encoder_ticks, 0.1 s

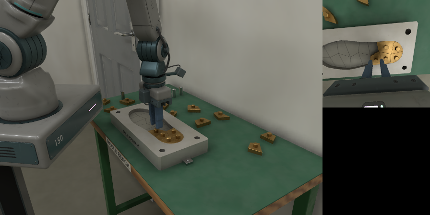R joints -2 34 26 137 -52 18 32, 367 143 857, 0 0 -100, 67 -75 0, 21. Torso joints 560. Base. Camera 531 -580 1231, -18 90 -40, 98 18 -4
2029,2438,2344,3605,1461,2256,2411,21,560,0,0,2048

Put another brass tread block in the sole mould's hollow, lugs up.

2097,2452,2414,3544,1510,2329,2310,30,560,0,0,2048
